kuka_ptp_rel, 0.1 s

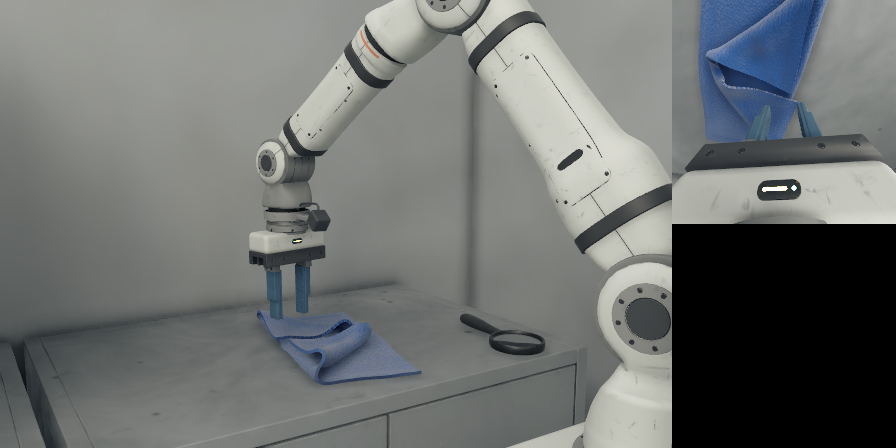R joints -16 30 99 0 52 6, 582 154 64, -1 -1 -100, -18 98 0, 38. Torso joints 493. Camera -329 601 337, 86 -50 -14, -51 -86 -1

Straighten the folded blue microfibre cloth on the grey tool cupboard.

PTP_REL {A1 -0.24, A2 1.14, A3 -0.20, A4 0.28, A5 -0.84, A6 -1.55}
